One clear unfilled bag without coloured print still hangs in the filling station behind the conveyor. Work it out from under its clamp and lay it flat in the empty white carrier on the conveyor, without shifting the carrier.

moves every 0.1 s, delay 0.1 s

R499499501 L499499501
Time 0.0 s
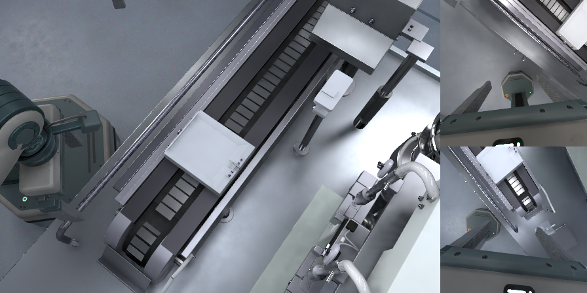C569 R436677301500600500515500401128e382648248 L443680417500600500515500401128e420642494

R503500501499501498500
R511502502499502495495
R519503503498503491500
R526503503497504489500
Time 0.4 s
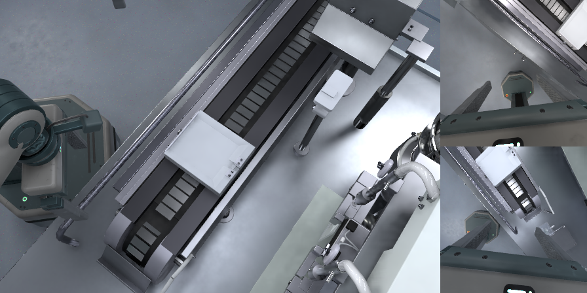C569 R438677301503600499513499401123e382648248 L443680417500600500515500401128e420642494

R530503503497505488500
R533504503497505487496
R535506503496505485500
R537506503496506484497
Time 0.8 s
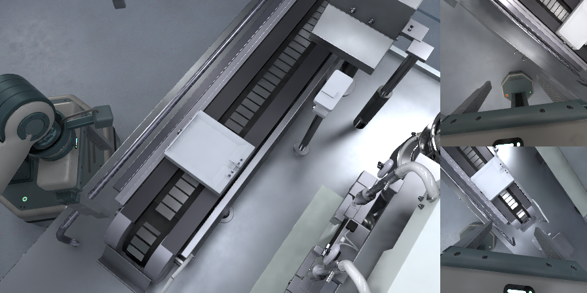C569 R450679301517598495507494400119e384648249 L443680417500600500515500401128e420642494

R539505503496506483500e507498504
R542504503496507483500 L498499501
R544503503496507482500
R545504503495507481495
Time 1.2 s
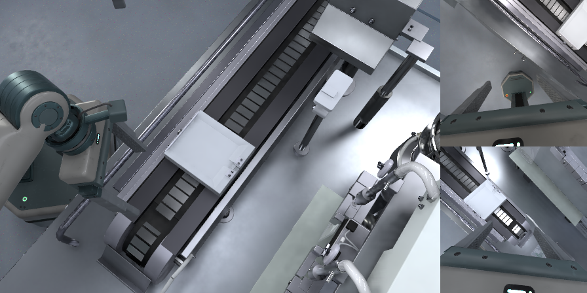C569 R464681302535593488497488401116e387647250 L443680417500600500515500401128e420642494

R547505503495507480500
R548506503495507480500
R549507504495507480500e518501510
R548507504495507480496
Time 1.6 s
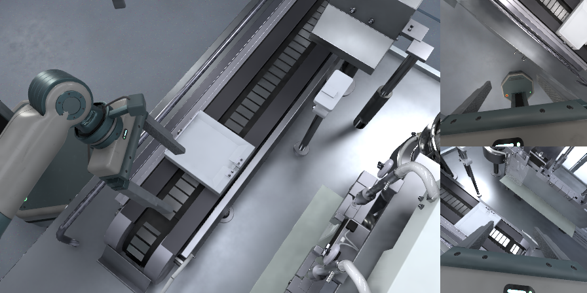C569 R483684303556580477483484403111e393648254 L443680417500600500515500401128e420642494

R547506504495507479500
R546505503495507479497
R546505503495507479500
R546505503495508479500
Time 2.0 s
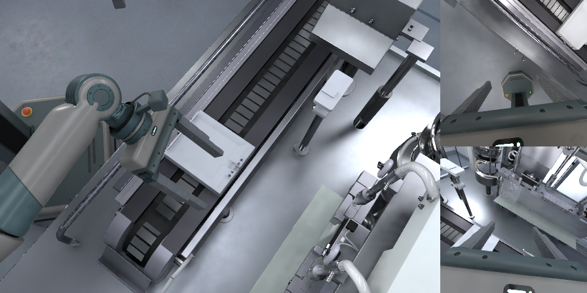C569 R500687304571563467471484406104e401649258 L443680417500600500515500401128e420642494

R546505504495508480500
R545505504495507480495e532509525
R543503504495507480500e531509526
R541503503495507481500
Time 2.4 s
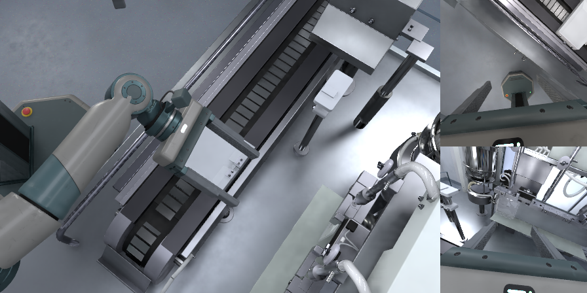C569 R515689305579545458460486409099e409652264 L443680417500600500515500401128e420642494

R539502503495507482500
R538502502495506483496
R535502503496506483500e528511530
R532502503496506484497e529495538
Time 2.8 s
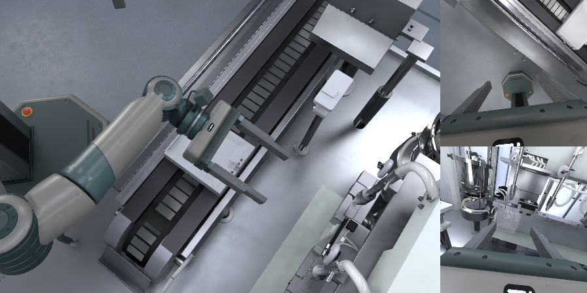C569 R529690305582526450450491414095e419656274 L443680417500600500515500401128e420642494

R529501504496506485500e529482545
R528500503496505486500e528480548
R525499502496505488500e525486546
R522499500497504489500e521493541
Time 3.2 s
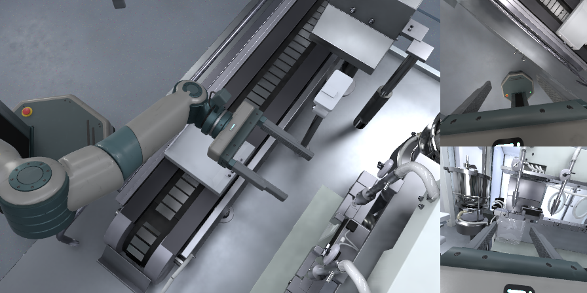C569 R542692307582507443443497418092e431651291 L443680418500600500515500401128e420642494

R515498499498503492500e515498530
R507497499499502496497
R501497500500501498497
hold
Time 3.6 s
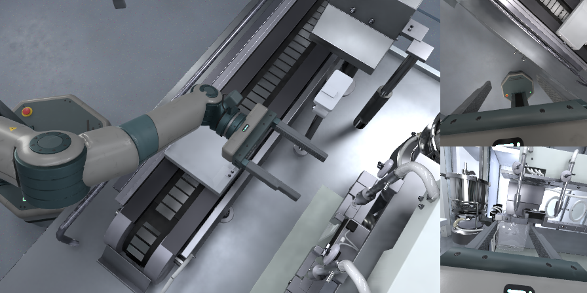C569 R546691306580500440440500420089e434650298 L443680417500600500515500401128e420642493

R498498501500500500500
hold
hold
hold
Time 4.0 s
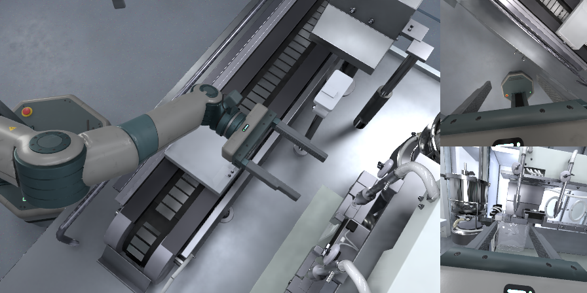C569 R546691306580500440440500420089e434650298 L443680417500600500515500401128e420642494

hold
hold
hold
R498498501
R497497501
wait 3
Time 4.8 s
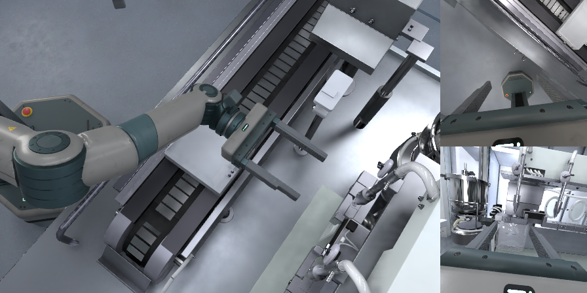C569 R546691306580500440440500420089e434649298 L443680417500600500515500401128e420642494

R502500498500500500480
R506502496500500500469
R510504492
R513505490500500500490
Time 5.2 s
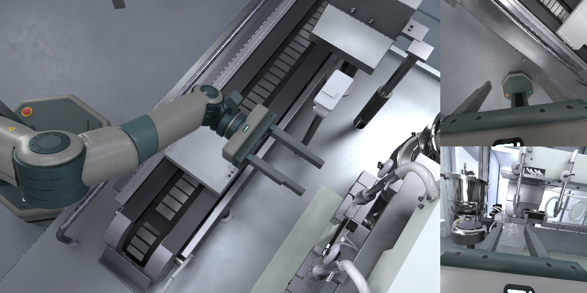C569 R547692305580500440440500420058e435651298 L443680417500600500515500401128e420642494

R515505488e506509508
R515505488500500500489e506508509
R516506488e507509511
R516506488500500500489e507512510
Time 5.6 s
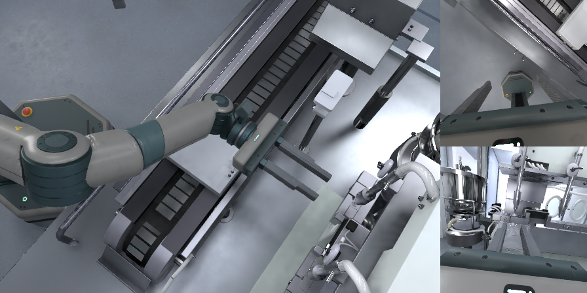C569 R552694301580500440440500420037e436652299 L443680417500600500515500401128e420642494

R515505489e506512509
R511503491e505511507
R506502495e504508506
Re503505505
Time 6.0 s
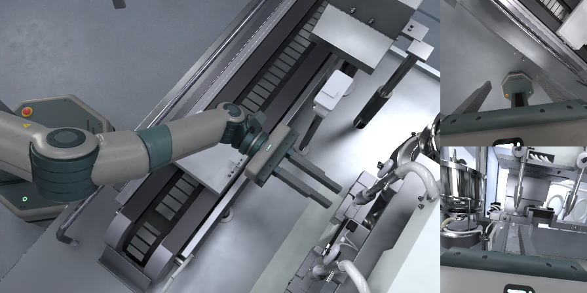C569 R558696297580500440440500420026e437656302 L443680417500600500515500401128e420642494

hold
hold
hold
hold
R500497501499499499494
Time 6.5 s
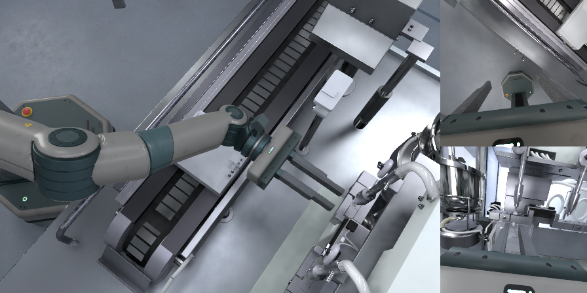C569 R559697296580500440440500420026e437656302 L443680417500600500515500401128e420642494

R502497501
R504497500
R505497499
R504497498
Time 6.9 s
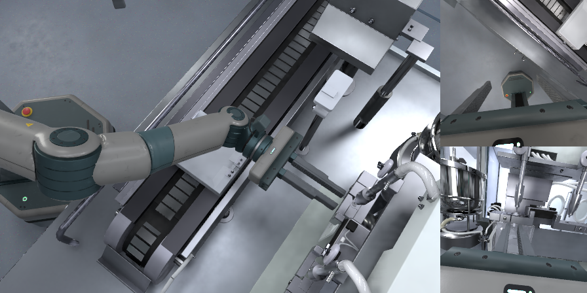C569 R560696296580499441441500420020e438656302 L443680417500600500515500401128e420642494

R503497497
R503497497
R503497497
R498498501
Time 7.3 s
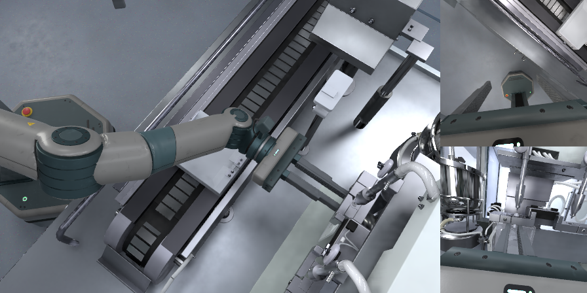C569 R562696295581500441441500419020e438657303 L443680417500600500515500401128e420642494

hold
hold
hold
hold
hold
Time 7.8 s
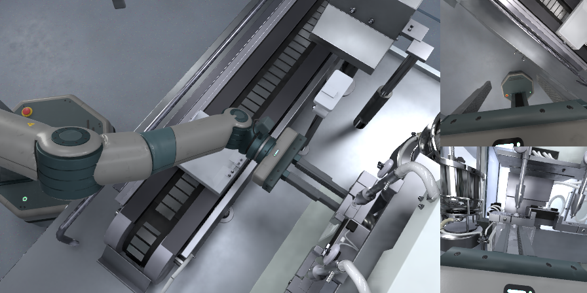C569 R561696295581500441441500419020e438657303 L443680417500600500515500401128e420642494

hold
R498497501
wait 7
R498499501
R498500500500500500500
R499501500
R500501500
R501500500
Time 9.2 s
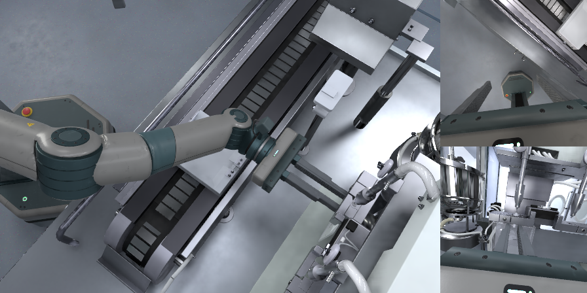C569 R561697295581500441441500419020e438657303 L443680417500600500515500401128e420642494

R502498499
R501498499
R501498499
hold
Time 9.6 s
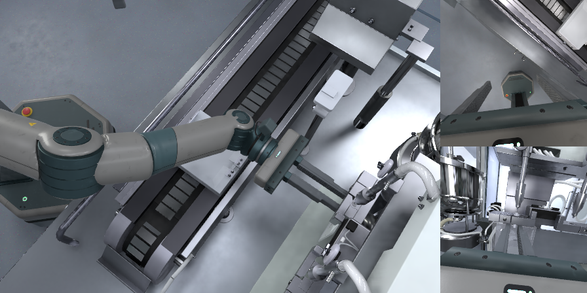C569 R563697294581500441441500419020e438658303 L443680417500600500515500401128e420642494

R501499499
hold
R501498499
R500497499
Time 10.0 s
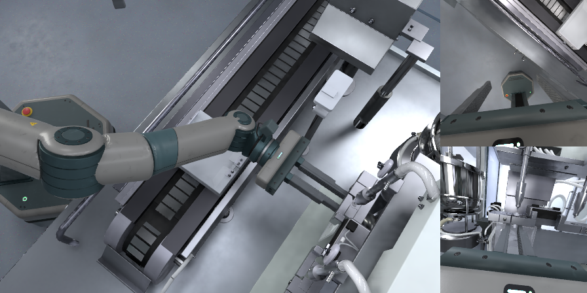C569 R563697294581500441441500419020e438658304 L443680417500600500515500401128e420642494

R501497499
R501498499
R501498499
R501498499
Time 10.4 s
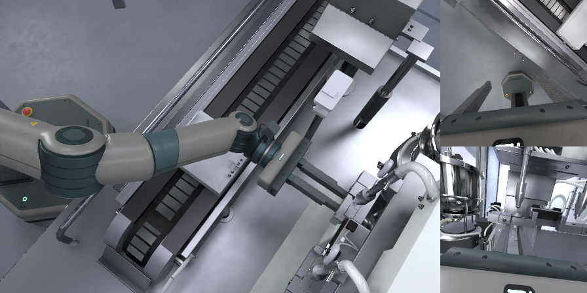C569 R564697293581500441441500419020e439658304 L443680417500600500515500401128e420642494

R501498499
hold
R500498500
R499498500
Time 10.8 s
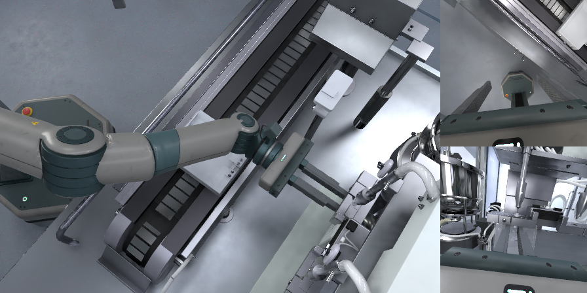C569 R565697293581500441441500419020e439659304 L443680417500600500515500401128e420642494

hold
hold
hold
hold
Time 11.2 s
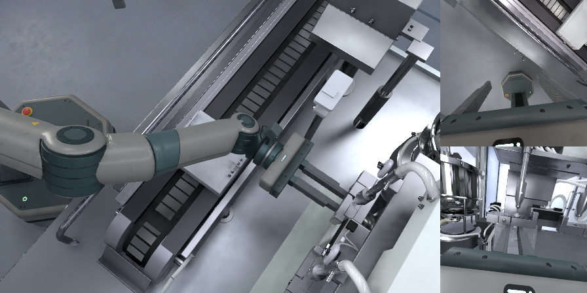C569 R565697292581500441441500419020e439659304 L443680417500600500515500401128e420642494

hold
hold
hold
hold
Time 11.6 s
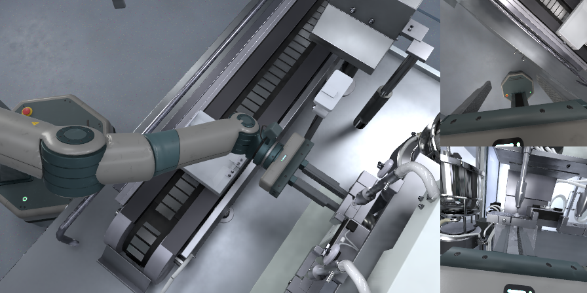C569 R565697292581500441441500419020e439659304 L443680417500600500515500401128e420642494

hold
hold
hold
hold
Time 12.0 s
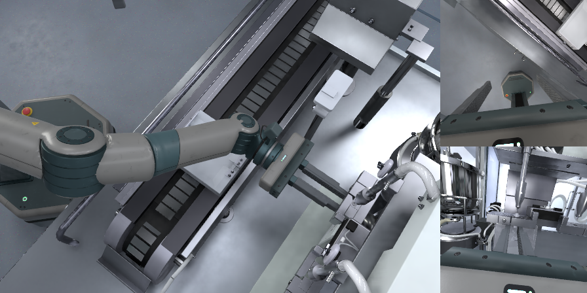C569 R565697292581500441441500419020e439659304 L443680417500600500515500401128e420642494

hold
hold
hold
hold
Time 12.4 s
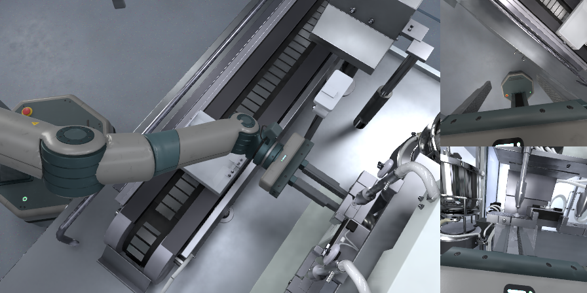C569 R565697292581500441441500419020e439659304 L443680417500600500515500401128e420642494

hold
hold
hold
hold
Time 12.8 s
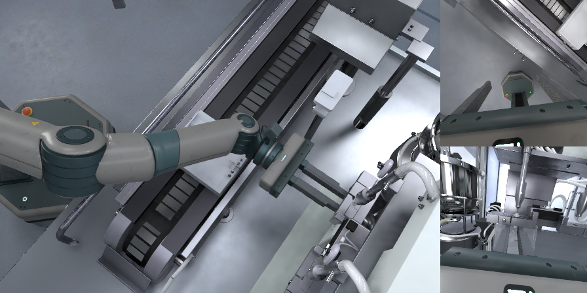C569 R565697292581500441441500419020e439659304 L443680417500600500515500401128e420642494

hold
hold
hold
hold
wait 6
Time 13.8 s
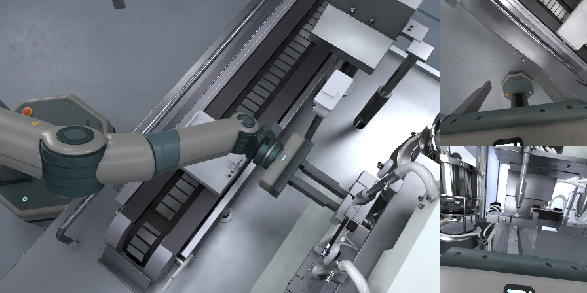C569 R565697292581500441441500419020e439659304 L443680417500600500515500401128e420642494

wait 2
R499498500500501500500
R500499500
R500499500
R500498500
hold
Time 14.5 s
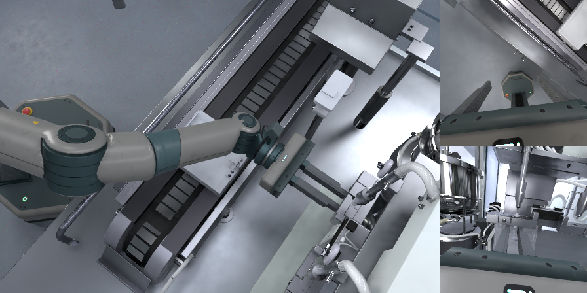C569 R565697292580500440440500420020e439659305 L443680417500600500515500401128e420642494

R499498500
hold
R499498501500500500490
R499498501500500500490
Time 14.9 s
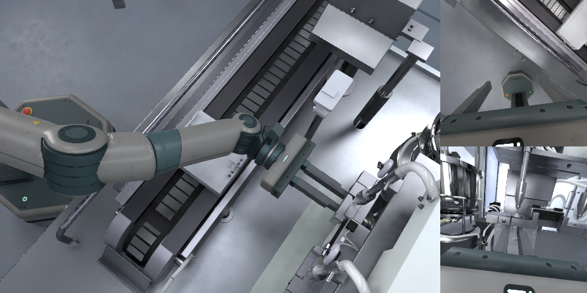C569 R566697292580500440440500420020e439659305 L443680417500600500515500401128e420642494

R499498501500500500493
R498498501500500500495
hold
hold
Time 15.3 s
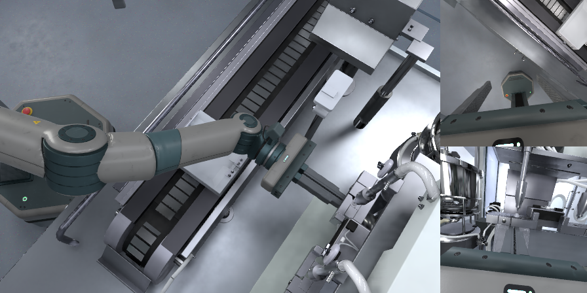C569 R566697292580500440440500420002e439659305 L443680417500600500515500401128e420642494

hold
hold
hold
hold
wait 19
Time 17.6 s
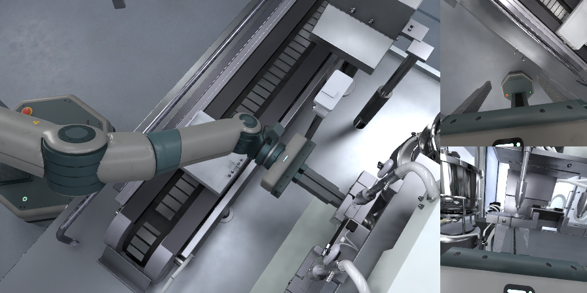C569 R566697292580500440440500420002e439659305 L443680417500600500515500401128e420642494

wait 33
R499499501
R499500501500500501500
R499501501501500501500
R498501501501500501500
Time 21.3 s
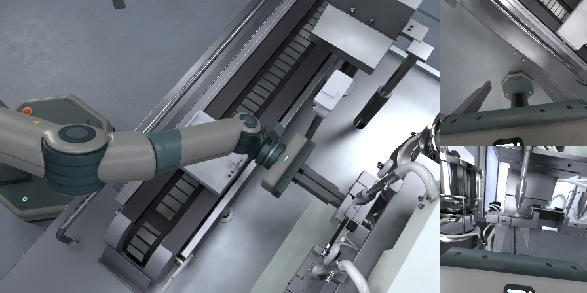C569 R566697292580501440440500420002e439659305 L443680417500600500515500401128e420642494

R498502501501499501500
R498502501501499502500
R499502501
R498501502501500501500
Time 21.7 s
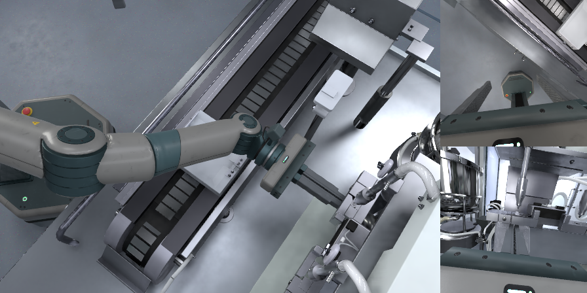C569 R566698292580503441441500420002e439659305 L443680417500600500515500401128e420642494

R498502502501500501500
R498502502501500502500
hold
hold
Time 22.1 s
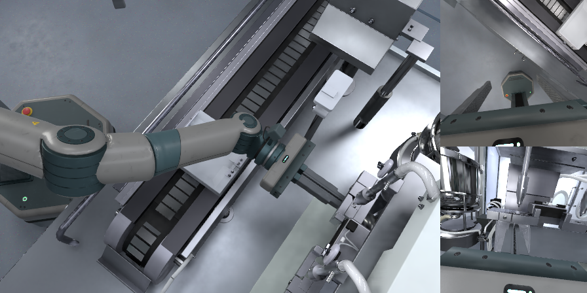C569 R566699292580505441441500420002e439659305 L443680417500600500515500401128e420642494

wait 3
R498500501501500501500
R497501501
R496502502502500502500
R496502502502500502500
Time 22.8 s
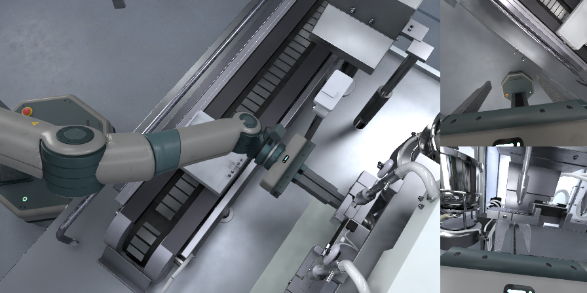C569 R566700292580507441441500420002e439659304 L443680417500600500515500401128e420642494

R496501503502500502500
R496501503502500502500
R496501503
R496502502501500502500
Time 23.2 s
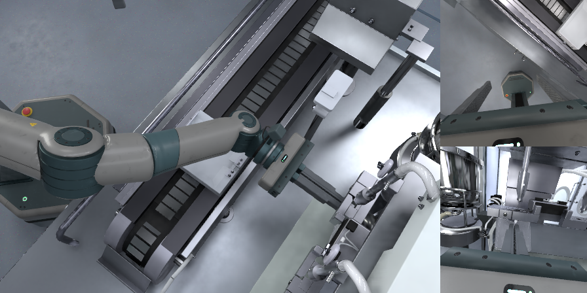C569 R565701293580510441441500419002e438658304 L443680417500600500515500401128e420642494

R496502502501500502500
R496502502502500502500
R496502503502500502500
R496502502502500502500
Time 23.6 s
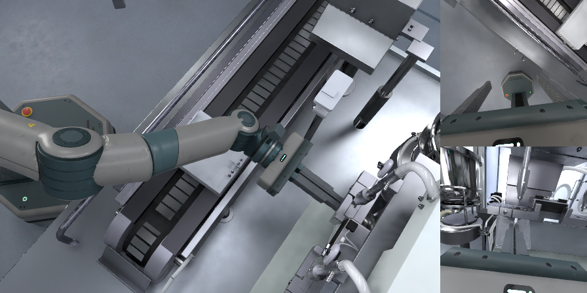C569 R564703293580513441441500420002e438658303 L443680417500600500515500401128e420642494

hold
hold
hold
R495499504500500501500
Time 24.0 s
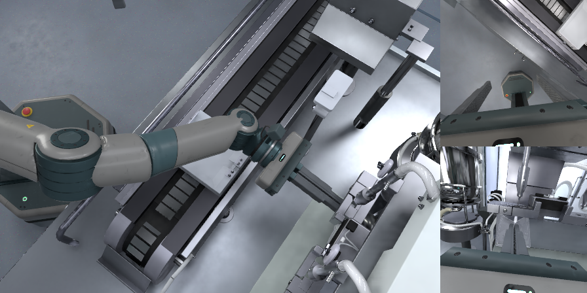C569 R563704294580515441441500420002e438657302 L443680417500600500515500401128e420642494

R492499506500500502500
R490498507501500502500
R490498507501500502500
R489498507502500503500
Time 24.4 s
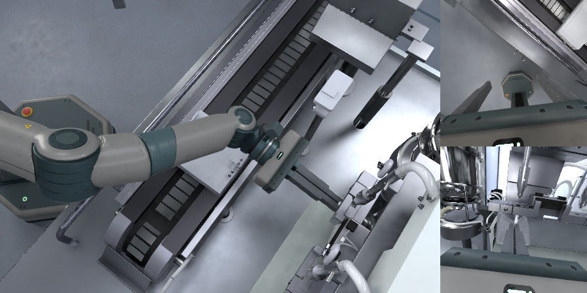C569 R562704295579517442441500419002e437656302 L443680417500600500515500401128e420642494

R488498508502500504500
R487496509503500504500
R485496510503500504500
R484495510504500504500
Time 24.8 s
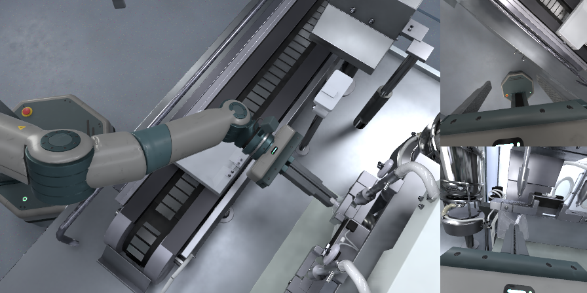C569 R557704298578523442441500419002e435652299 L443680417500600500515500401128e420642494

R483495511504500505500e496498492
R483494511505500506500e495497491
R482493510505500508500e495495492
R481490510506500508500
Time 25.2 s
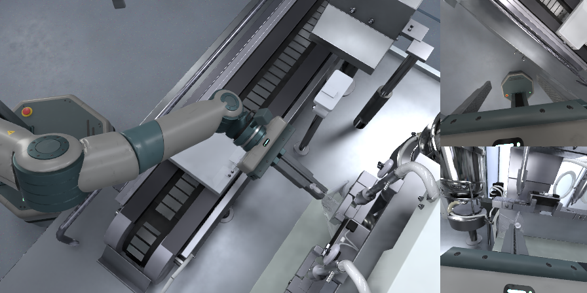C569 R552702301577531444441500419002e433649295 L443680417500600500515500401128e420642494

R480488511507500509500
R480487511507500510500
R481487511508501511500
R482489510508501511500
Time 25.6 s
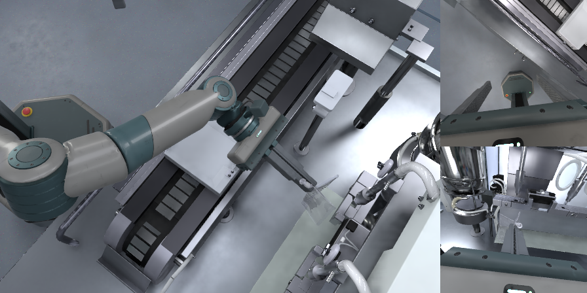C569 R546699304573542447441500419002e430645293 L443680417500600500515500401128e420642494

R483491511508500511500
R484492510508500510500
R484494509507500510500
R483495509507500510500
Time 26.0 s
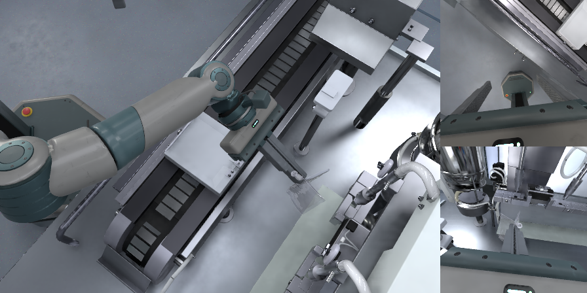C569 R540696308566558452441500419002e427640291 L443680417500600500515500401128e420642494

R483496509507500510500
R483497510508500510500
R484497510508500510500
R483496509507500510500
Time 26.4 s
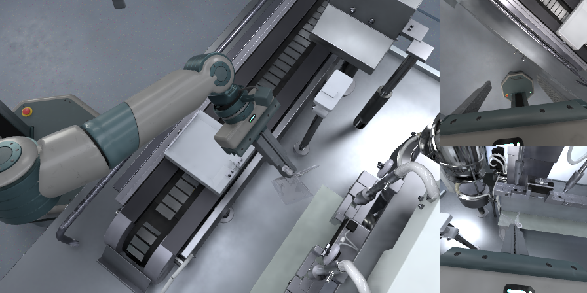C569 R535695311559568457441500419002e426638290 L443680417500600500515500401128e420642494

R483496509507500511500
R484497509507500511500
R485498508507500510500
R490499507505500506500
